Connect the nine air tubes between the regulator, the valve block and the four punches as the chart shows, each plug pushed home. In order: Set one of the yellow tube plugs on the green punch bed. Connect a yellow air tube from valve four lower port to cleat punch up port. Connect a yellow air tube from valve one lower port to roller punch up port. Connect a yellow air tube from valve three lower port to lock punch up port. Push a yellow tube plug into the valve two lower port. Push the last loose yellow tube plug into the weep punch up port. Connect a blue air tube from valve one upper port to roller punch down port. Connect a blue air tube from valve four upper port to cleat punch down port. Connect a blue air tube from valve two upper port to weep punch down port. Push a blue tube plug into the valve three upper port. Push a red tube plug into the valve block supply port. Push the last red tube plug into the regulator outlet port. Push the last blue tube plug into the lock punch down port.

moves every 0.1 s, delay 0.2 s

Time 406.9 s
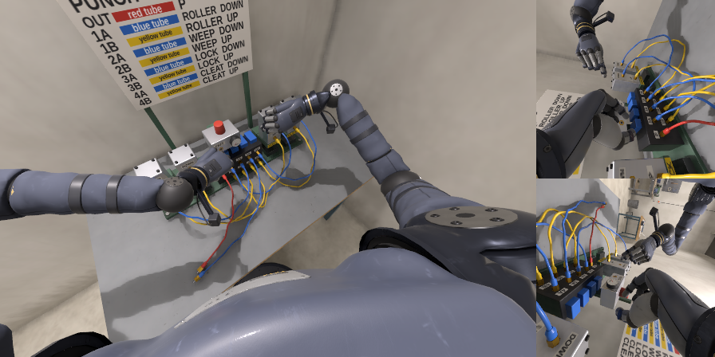C559 R498604365429550549444500417012t515528624i515566625m507544575r490540566l479539560e588605304 L462619330472578556425519437011t515472624i515435625m507457574r490460566l479461559e383555271

L499503476500490511500e521507520
L499503477500489511500e525509522
L500504477500489510500e527514521
L500505477500489509500
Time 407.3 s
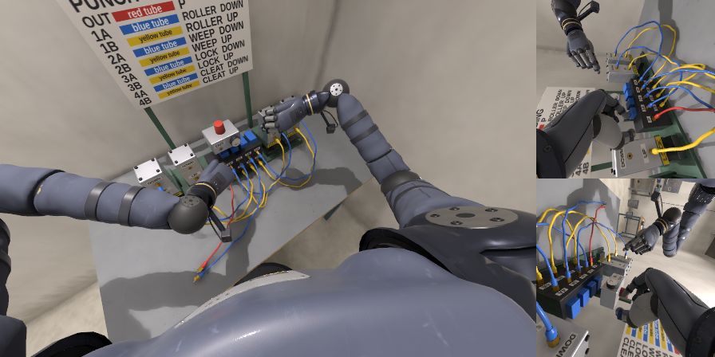C559 R498604365429550549444500417012t515528624i515566625m507544575r490540566l479539560e588605305 L461620319454572551433509426011t515472624i515435625m507457574r490460566l479461559e389558277

L498506478500488508500
L497506480500487506500
L498508482499487504500e524517510
L500511483499487501500e541480525
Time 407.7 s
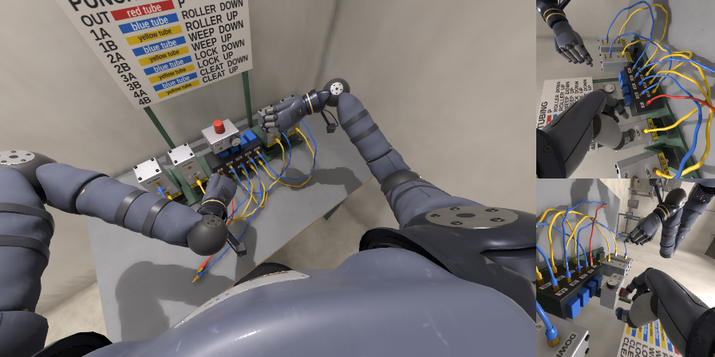C559 R498604365429550549444500417012t515528624i515566625m507544575r490540566l479539560e588605305 L460621310439566543444502417011t515472624i515435625m507457574r490460566l479461559e400564285

L499511485500486501500e556455533
L497509487500485501500e555459525
L498509486500484501500e545478515
L497510485499485500500e536488509
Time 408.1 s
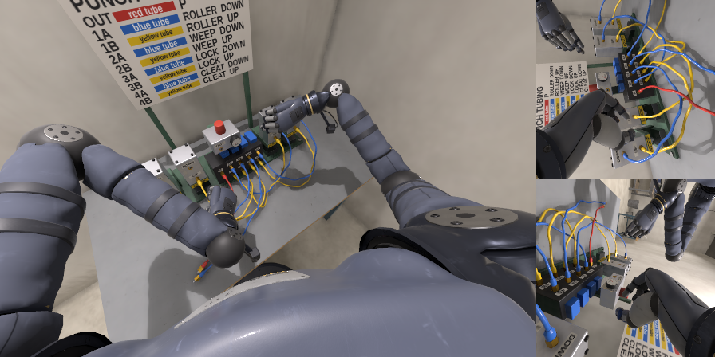C559 R498604365429550549444500417012t515528624i515566625m507544575r490540566l479539560e588605305 L458626301429564528464500407011t515472624i515435625m507457574r490460566l479461559e417559294

L496511486499485500500e528495506
Re500500500 L496510487500485500500e522501503
L497508487500485500500e518502502
L498510485499485500500e516505501
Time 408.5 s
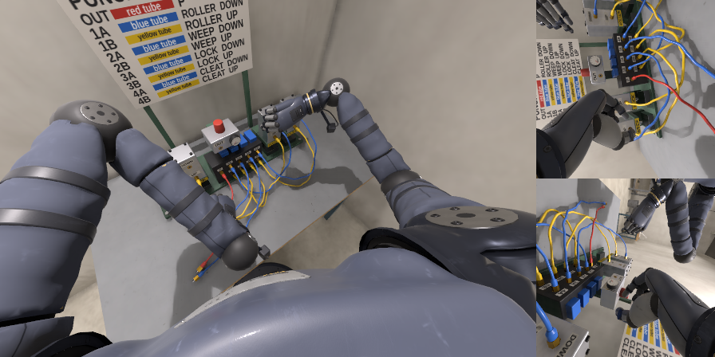C559 R498603365429550549444500417012t515528624i515566625m507544575r490540566l479539560e588604305 L457630295424564511486500401011t515472624i515435625m507457574r490460566l479461559e433552299

L498511484500486500500e512508501
L496509485500486500500e508509500
L496510486500485500500e504510500
L497512487499485500500e502512499
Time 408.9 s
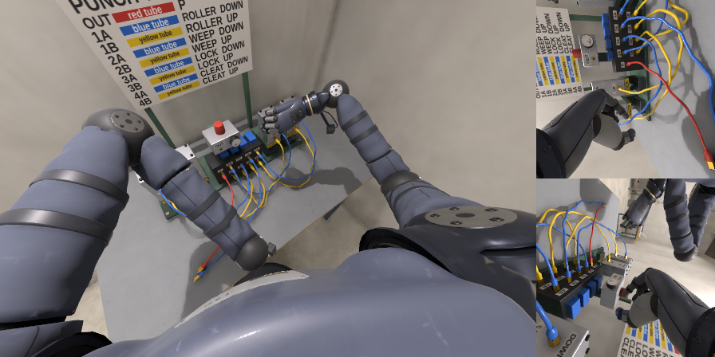C559 R498605365429550549444500417012t515528624i515566625m507544575r490540566l479539560e588605304 L455636288423564494508500400011t515472624i515435625m507457574r490460566l479461559e440556300

L497513490500486500500e499513499
L497515491500486500500e496516498
L496515493500486500500
L495516496500486500500
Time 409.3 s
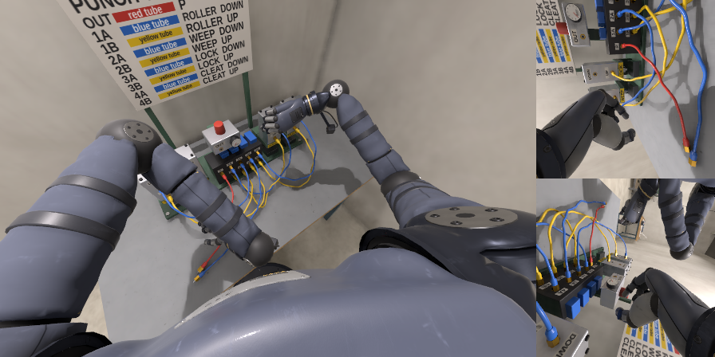C559 R498605365429550549444500417012t515528624i515566625m507544575r490540566l479539560e588605304 L454640282426564479527500404011t515472624i515435625m507457574r490460566l479461559e441561300

L494518496500486500500
L494518495500486499500e486520494
L494518494500485499500e485522493
L495518494500486500500e487521493
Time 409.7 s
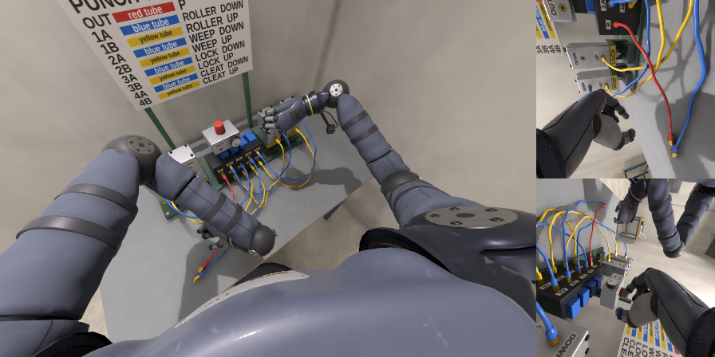C559 R498605365429550549444500417012t515528624i515566625m507544575r490540566l479539560e588605304 L452648279433564462550500413011t515472624i515435625m507457574r490460566l479461559e438568298

L495518494500486500500e488519492
L494517494500486500500
L494516494500487500500
L495514495500488500500e489515492
